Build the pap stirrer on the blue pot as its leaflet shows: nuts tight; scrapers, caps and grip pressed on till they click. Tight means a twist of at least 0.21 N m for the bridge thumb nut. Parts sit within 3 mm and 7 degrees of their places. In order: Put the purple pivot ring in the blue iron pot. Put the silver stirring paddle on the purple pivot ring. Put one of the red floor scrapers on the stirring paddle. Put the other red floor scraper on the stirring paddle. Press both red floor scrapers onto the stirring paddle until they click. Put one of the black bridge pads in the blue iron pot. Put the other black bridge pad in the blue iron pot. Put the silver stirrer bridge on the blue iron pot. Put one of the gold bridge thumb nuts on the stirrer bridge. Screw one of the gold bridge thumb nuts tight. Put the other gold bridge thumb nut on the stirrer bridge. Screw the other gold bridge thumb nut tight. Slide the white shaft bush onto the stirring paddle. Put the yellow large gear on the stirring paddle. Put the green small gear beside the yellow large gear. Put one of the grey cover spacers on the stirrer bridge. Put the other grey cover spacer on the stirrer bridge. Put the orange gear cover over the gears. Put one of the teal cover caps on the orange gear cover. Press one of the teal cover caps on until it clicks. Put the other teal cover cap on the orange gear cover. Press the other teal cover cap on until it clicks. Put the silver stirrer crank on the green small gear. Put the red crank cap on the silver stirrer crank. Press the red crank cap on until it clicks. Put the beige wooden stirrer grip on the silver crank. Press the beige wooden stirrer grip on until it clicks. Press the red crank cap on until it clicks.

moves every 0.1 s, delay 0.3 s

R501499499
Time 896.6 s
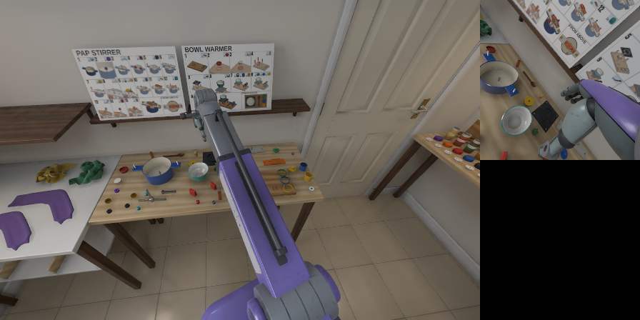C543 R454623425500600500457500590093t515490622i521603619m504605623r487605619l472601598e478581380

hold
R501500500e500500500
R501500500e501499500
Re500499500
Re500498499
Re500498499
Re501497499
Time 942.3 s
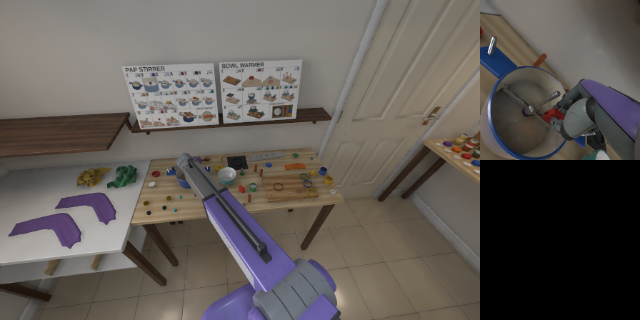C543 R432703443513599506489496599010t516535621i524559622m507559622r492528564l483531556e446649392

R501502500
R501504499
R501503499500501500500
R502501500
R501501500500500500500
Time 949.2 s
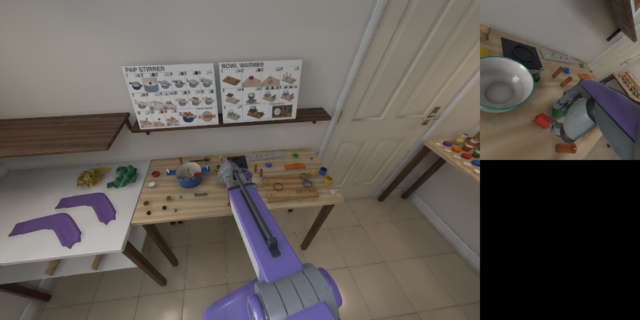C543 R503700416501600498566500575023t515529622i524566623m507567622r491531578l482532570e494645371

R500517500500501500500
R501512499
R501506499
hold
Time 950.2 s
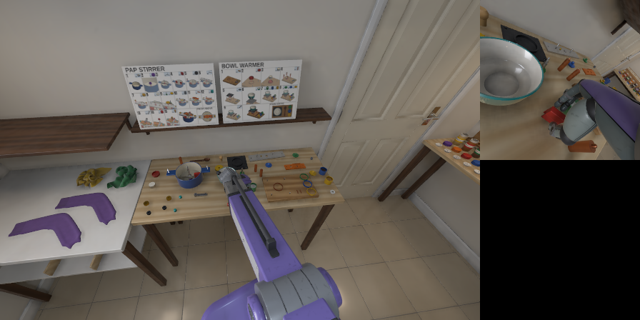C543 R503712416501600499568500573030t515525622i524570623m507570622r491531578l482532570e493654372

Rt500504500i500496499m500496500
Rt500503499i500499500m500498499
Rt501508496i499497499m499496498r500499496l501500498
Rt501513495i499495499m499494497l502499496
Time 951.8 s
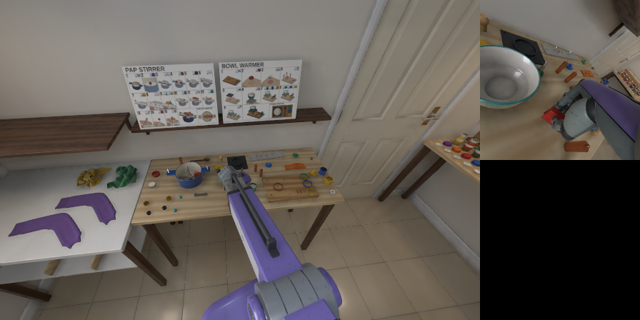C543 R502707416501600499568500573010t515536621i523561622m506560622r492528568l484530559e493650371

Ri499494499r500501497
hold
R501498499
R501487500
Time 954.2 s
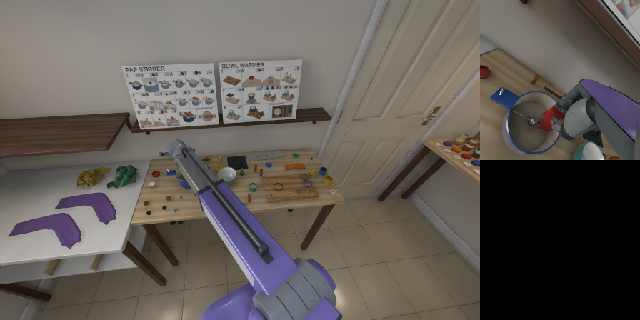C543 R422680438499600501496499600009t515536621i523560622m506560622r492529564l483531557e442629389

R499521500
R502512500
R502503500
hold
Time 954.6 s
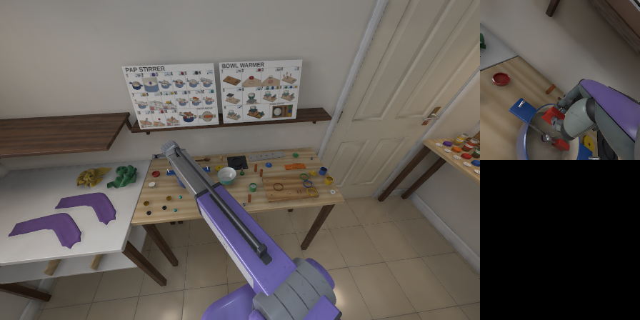C543 R411687441498600501485499599009t515535621i523560622m506560622r492529564l483531557e434635394

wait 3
R502498500
hold
R502498499
hold
hold
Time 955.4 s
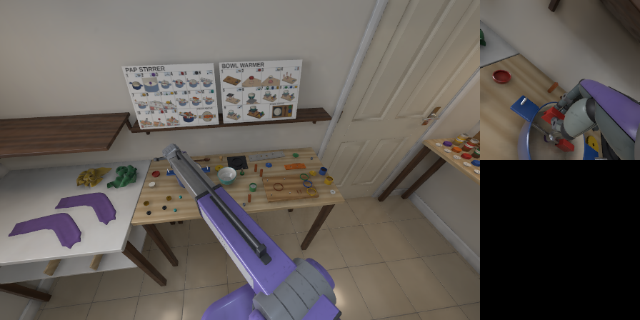C543 R411690441498600501485499599010t515535622i523559622m506559622r492529564l483531557e435638394

R501506499499500502500
R501514499499499504500
R502521499
R502523499
R501520500
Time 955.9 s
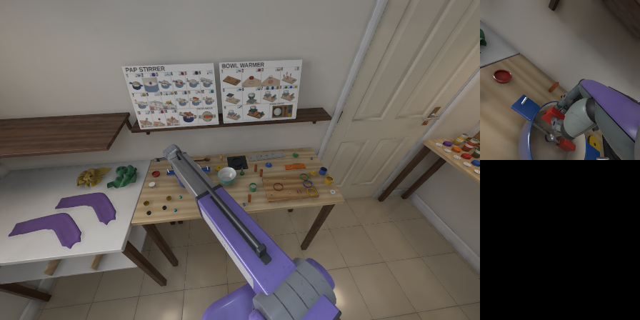C543 R411692441496600500485499599010t515535622i523559622m506559622r492529564l483531557e435639394

R501515500
R501508499
hold
hold
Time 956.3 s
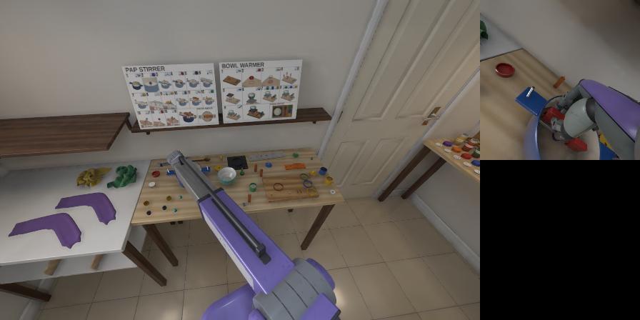C543 R411702441494600500484499599010t515535622i523559622m506559622r492529564l483531557e436647394

hold
R501499499
R501501498500499500500
R500503498500498500500
R501503499
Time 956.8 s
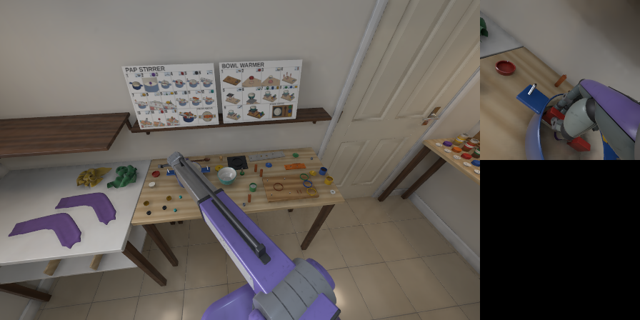C543 R411703441494600500484499599010t515535622i523559622m506559622r492529564l483531557e436649394

R501503500500501501500
R502503500
R502503499500500500500
R502504499500498500500
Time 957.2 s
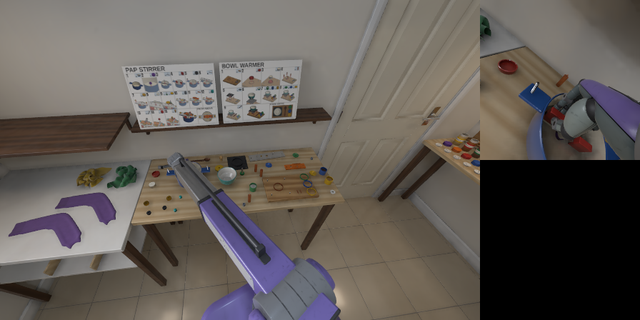C543 R410704440495600500482499598009t514535622i523559622m506559622r492529564l483531556e436650394

R501503499500500501500
R502502500
R502503500
R502504500500499501500
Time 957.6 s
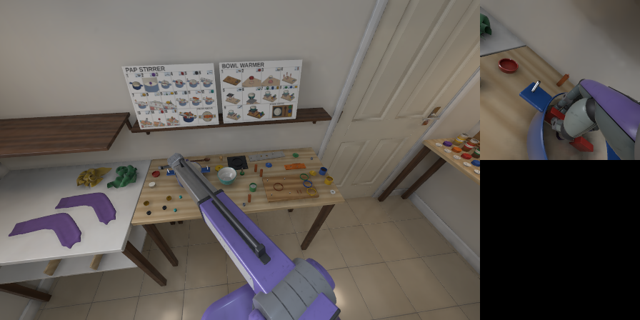C543 R410705440495600500482499598009t514535622i523559622m506559622r493529564l483531556e436650394

hold
R503504499500501500500
hold
hold
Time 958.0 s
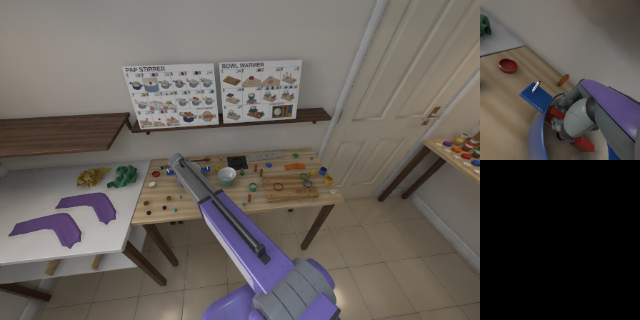C543 R410705441494600500482499598009t514535622i523559622m506559622r493529564l484531556e436651394

R503504500
hold
R503503499
R503498499
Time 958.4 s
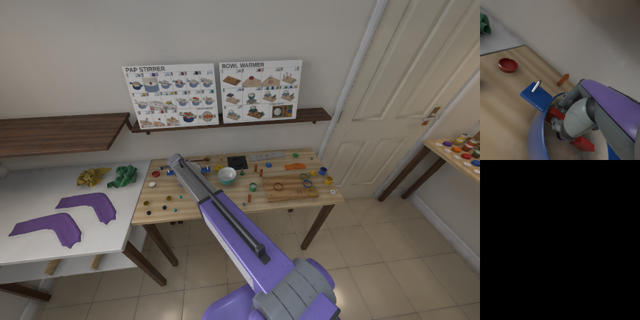C543 R410705441495600500483499598009t515535622i523559622m506559622r493529564l484531556e436651394

R503494499
R503494500
hold
R501498500500500501500
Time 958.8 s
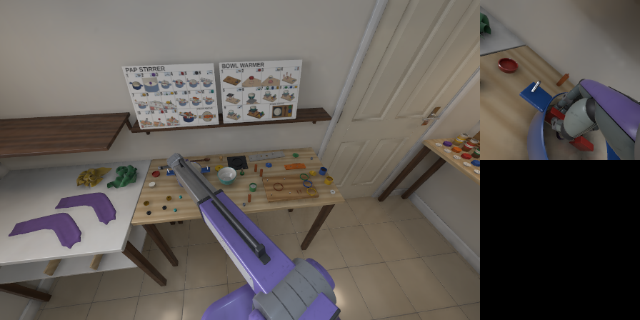C543 R410705440495600500483499598009t514535622i523559622m506559622r493529564l483531556e436651394

hold
hold
R501499499499499502500
R501499499497498503500
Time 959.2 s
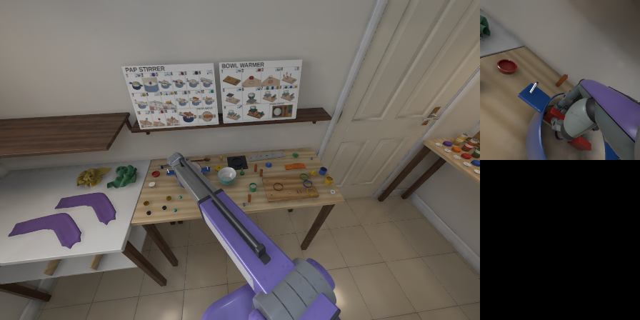C543 R411704440494600500483499599010t514535622i523559622m506559622r493529564l483531556e436650394

R501500500
R501502500
R501502500
R501501500
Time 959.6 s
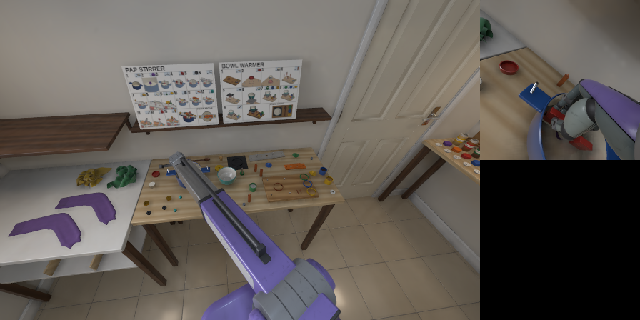C543 R411704440492600497481501598009t514535622i523559622m506559622r493529564l483531556e438649395

R501502499
R501502499500499500500
R501502499
R502503499500501501500
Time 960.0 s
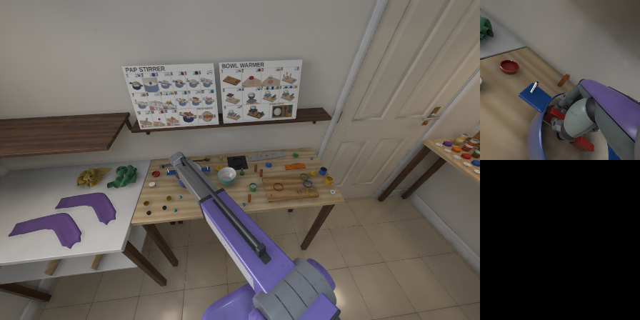C543 R410705441492600497481501598009t514535622i523559622m506559622r493529564l483531556e438650395

R502503499500501501500
R502504499500499501500
hold
R502505499500501501500
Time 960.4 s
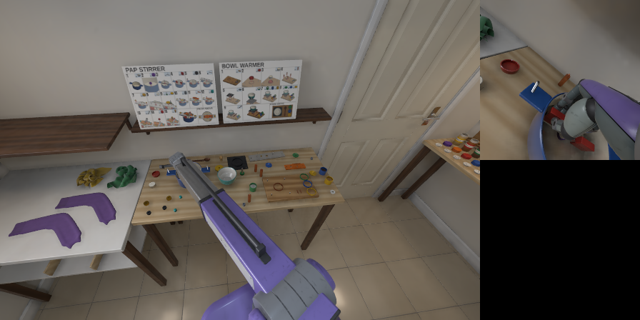C543 R410705441493600497481501598009t514535622i523559622m506559622r493529564l484531556e437650396

hold
hold
hold
R503498499
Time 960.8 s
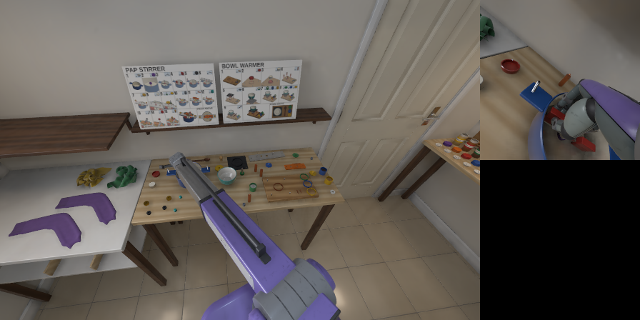C543 R410706441493600497480501598009t514535622i523559622m506559622r493529564l484531556e437651396

R503494499
R502494499t503511496m500496498l500500501
R502496499500500501500
hold
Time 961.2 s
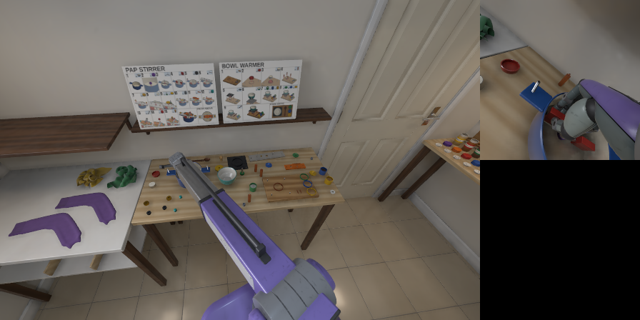C543 R410705441493600497481501598009t514535622i523559622m506559622r493529564l484531556e437650396

R501498500
hold
hold
hold
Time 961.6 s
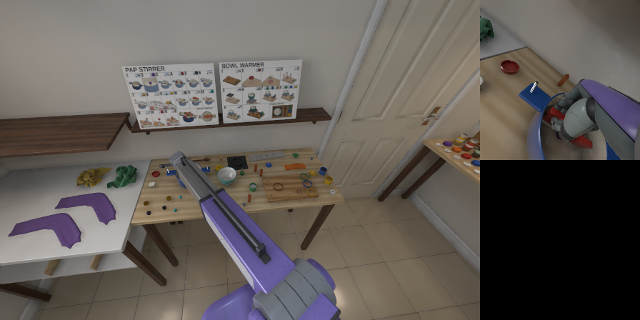C543 R411704440492600497480502598009t515535622i523559622m507560622r493529564l483531556e438649395

R501499499500499502500
R501499498501498504500
R502499498501497505500
R502499498501497505500
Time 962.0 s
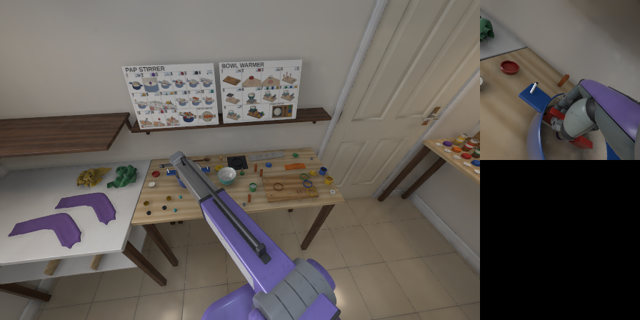C543 R410704440492600497480501598009t515535622i523559622m507560622r493529564l483531556e438649395

R502500498501497505500
R502500497501497505500
R502502498500498503500
R502503498
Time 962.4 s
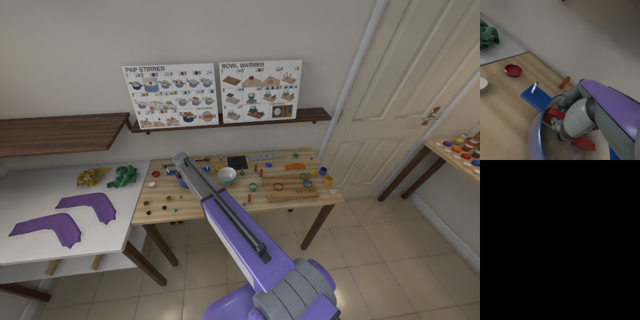C543 R410704440486599498476499597009t515535622i523559622m507559622r493529564l484532556e441650395

R501504498
R501503499500501502500
R501504499500500502500
R502504498
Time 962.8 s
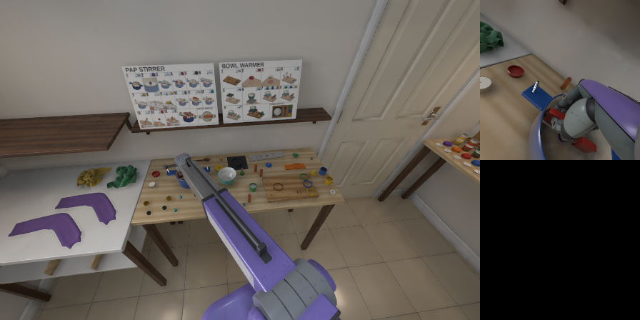C543 R410704440484599498473498596009t514535622i523559622m507560622r493529564l484532556e443651395

R502504498
R501505499500502501500
R501505499500501502500
R501506499499499502500
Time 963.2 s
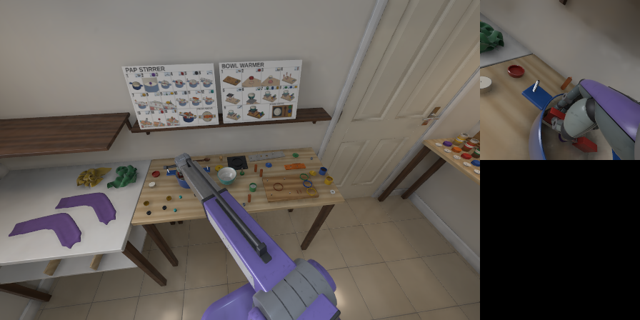C543 R410705440484599498473498596009t514535621i523559622m507560622r493529564l484532555e443651395

R502506498
R502506498m499493498
R502505499500501502500
R502505499
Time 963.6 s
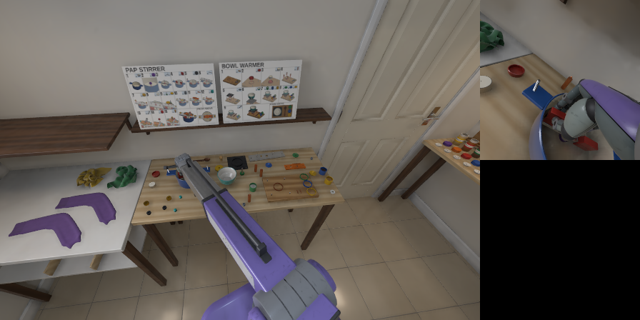C543 R410705440484599498473498596009t513536621i523559622m507561622r493529564l485532555e443652395

hold
hold
R502500499t505509497
R502495499
R502495499
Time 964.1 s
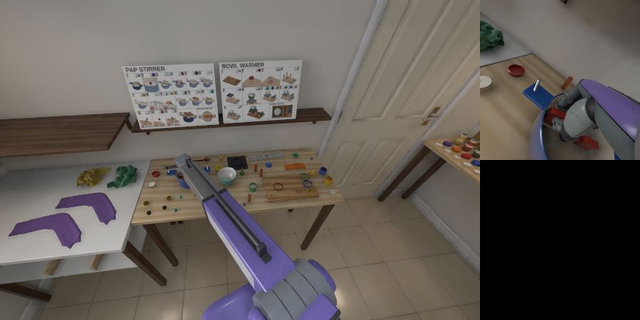C543 R410705440484599498473498596009t513536621i523559622m506561623r493529564l485532555e443652395

hold
hold
R502489499
R501480499
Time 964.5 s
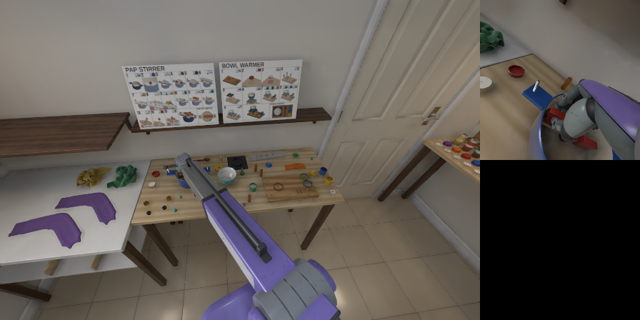C543 R410704439483599497473498596009t515535621i523559622m506560623r493529564l484532556e444651395

R501474499
R501474499t502511496m500496498
R501476500
R501481500
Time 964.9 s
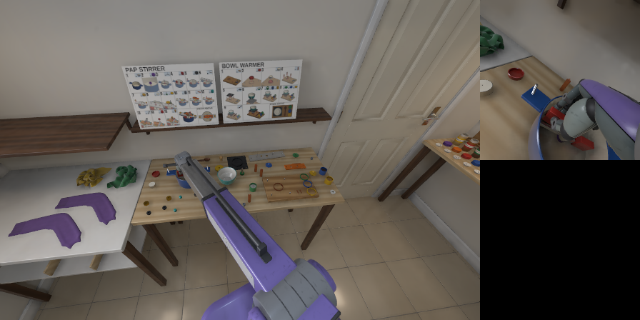C543 R411700439483598497473498596009t516535621i523559622m506559622r492529564l484532556e444648394

R501488500
hold
hold
hold
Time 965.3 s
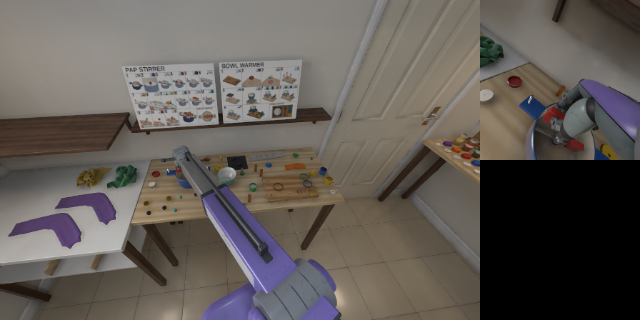C543 R410691439482598498473498596009t516535621i523559622m506559622r492529564l483531556e444640394

hold
R500501498502499497500t501511497
R500503496503497493500
R499506494504496490500
R498508494505495489500
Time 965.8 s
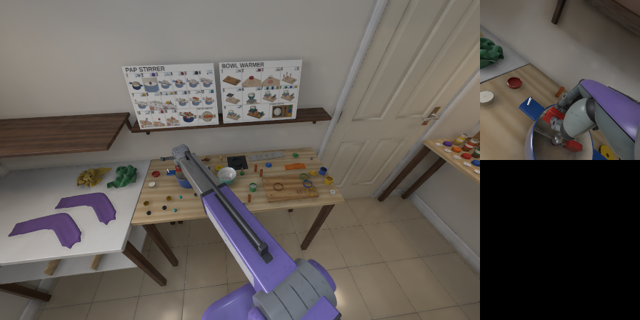C543 R410690439482598498473498596009t516535621i523559622m506559622r492529564l483531556e444639394

R499514496504496491500
R499519498502498495500
R500521499
R501519499
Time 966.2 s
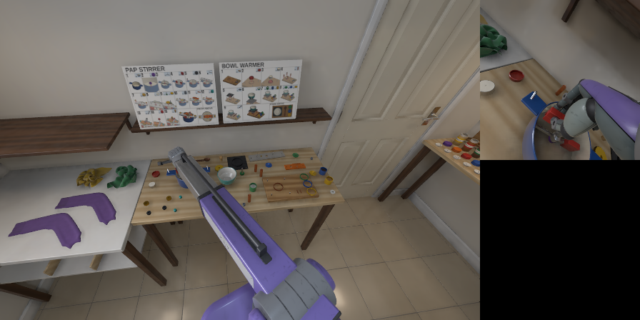C543 R410693438495600503468496595010t515535622i523559622m506559622r492529564l483531556e440641391

R501511499
hold
hold
hold
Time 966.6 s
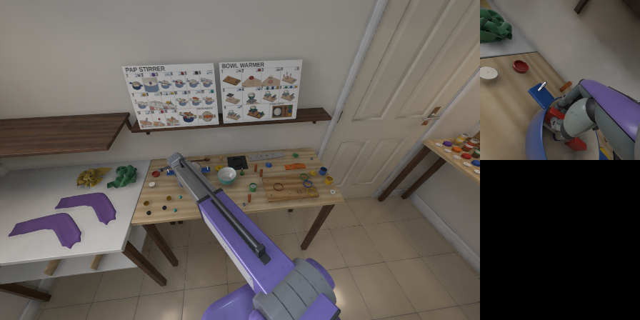C543 R410702437499600504466496594010t515535622i523559622m506559622r492529564l483531556e438648391

R502499500
hold
R502500500t500511496m499496499
R502501500
R502501500
R501501499
R501501499
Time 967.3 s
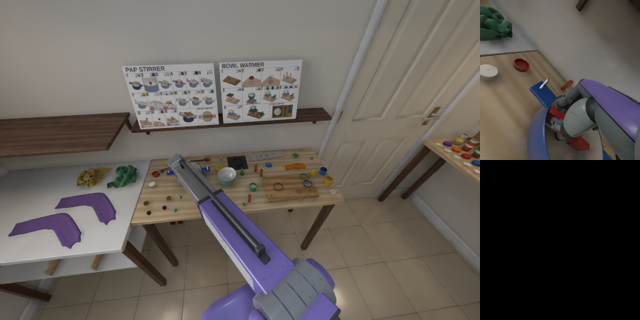C543 R410703437499600504466496594010t515535622i523559622m506559622r492529564l483531556e438649391

R501501500500500501500
R502501500
R502501500500500501500
R501501499500500501500
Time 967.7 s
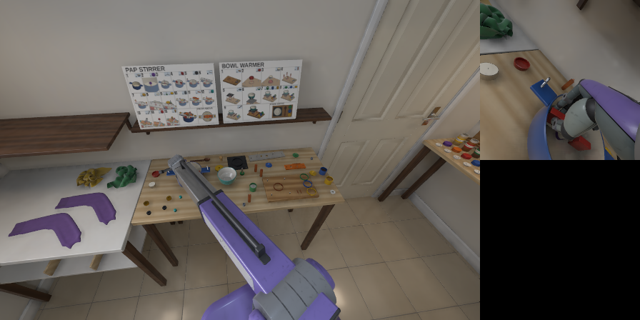C543 R410704437499600504466496594010t514535622i523559622m506560623r492529564l483531556e438650391

R501502499t502510497i500496499
hold
hold
hold
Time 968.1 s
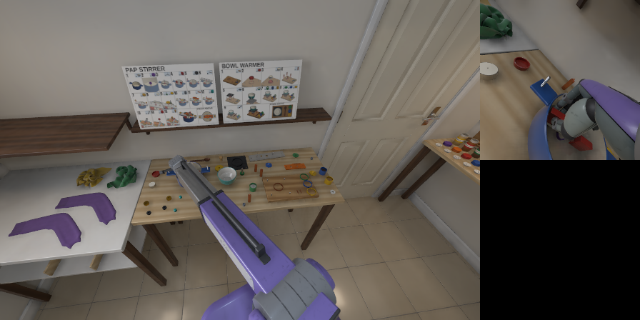C543 R410705438498600504466495594009t514535622i523559622m506560623r492529564l483531556e438651391

R502499500t503508497i499497499m500496498
R502497500
Rt502508497
Rt502510497i500496499
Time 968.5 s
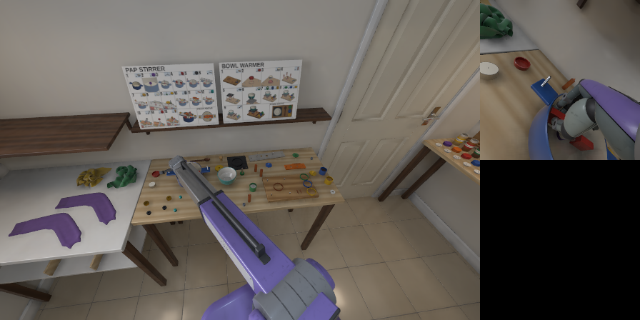C543 R410705438498600504466495594009t514535622i524559622m506560623r492529564l484531556e438651391

Rt502511496m500496498
Rt502512496i499494498m500494498
Ri499493498
R501497499
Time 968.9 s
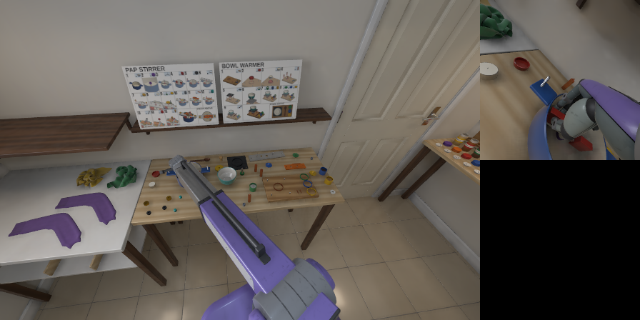C543 R410705438498600504466496594010t515535622i524560622m506560623r492529564l483531556e439651391

R501496499
hold
R501498499
hold
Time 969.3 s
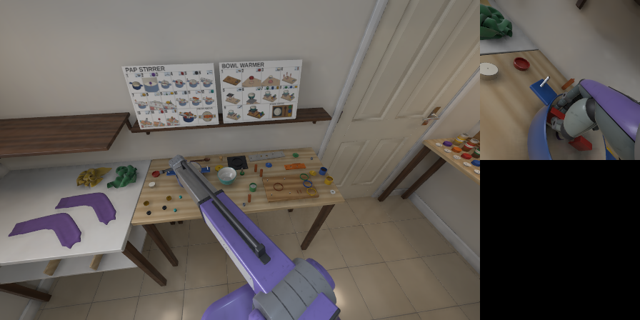C543 R410705438498600504466496594009t515535622i524559622m506560623r492529564l483531556e439651391

hold
R501500499
hold
R501500499
R501501500
R501501500
